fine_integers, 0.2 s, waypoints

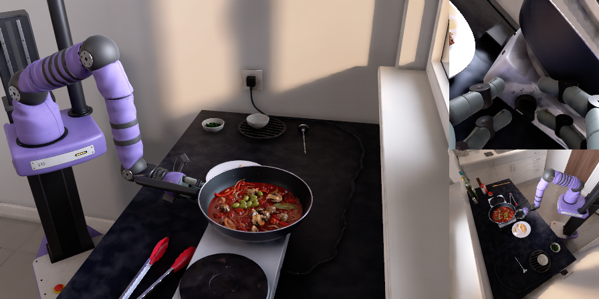R 604 351 50, 75 63 -21, 55 -41 73, 31, tips 18 -26 146, 18 21 146, -18 21 146, -18 -21 146. Camera 1500 -76 769, -77 40 -49, 48 87 -4
60384,35124,4981,17130,16482,19177,3088,1830,-2570,14617,1842,2118,14571,-1842,2086,14584,-1842,-2120,14607

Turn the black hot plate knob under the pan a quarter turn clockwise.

60593,35315,4916,17145,16482,19166,2328,1830,-1905,14552,1842,1648,14450,-1842,1566,14462,-1842,-1551,14486
